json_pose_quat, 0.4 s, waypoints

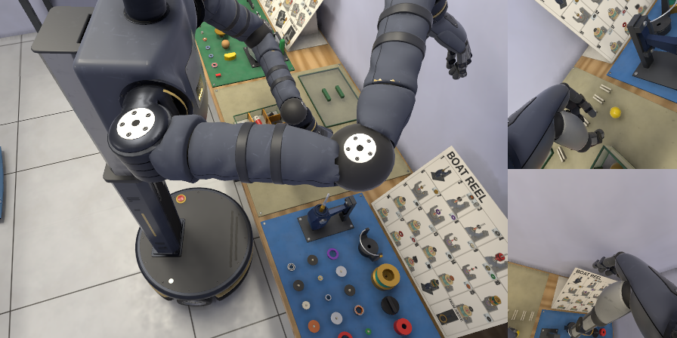R 593 -9 1282, 0 0 -100, 100 0 0, 96, tips 15 -12 123, 21 106 124, 4 106 125, -13 107 122, -28 104 102. L 464 44 849, 2 1 -100, -99 15 -2, 12, tips 15 -28 125, 15 -66 126, 7 -44 71, -10 -41 61, -22 -40 56. Base. Camera 229 -564 1764, 2 53 -85, 100 0 3
{"right": {"position": [0.593, -0.009, 1.282], "rotation": [0.000, 0.707, 0.707, 0.000], "gripper": 0.096, "thumb": [0.015, -0.012, 0.123], "index": [0.021, 0.106, 0.124], "middle": [0.004, 0.106, 0.125], "ring": [-0.013, 0.107, 0.122], "little": [-0.028, 0.104, 0.102]}, "left": {"position": [0.464, 0.044, 0.849], "rotation": [0.009, -0.653, 0.757, -0.004], "gripper": 0.012, "thumb": [0.015, -0.028, 0.125], "index": [0.015, -0.066, 0.126], "middle": [0.007, -0.044, 0.071], "ring": [-0.010, -0.041, 0.061], "little": [-0.022, -0.040, 0.056]}, "base": [0.000, 0.000, 0.000]}

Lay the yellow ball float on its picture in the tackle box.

{"right": {"position": [0.592, -0.009, 1.282]}, "left": {"position": [0.490, 0.015, 0.847], "rotation": [0.006, -0.582, 0.813, -0.012], "gripper": 0.010, "thumb": [0.015, -0.029, 0.124], "index": [0.015, -0.065, 0.125], "middle": [0.007, -0.043, 0.073], "ring": [-0.011, -0.041, 0.064], "little": [-0.021, -0.040, 0.058]}}
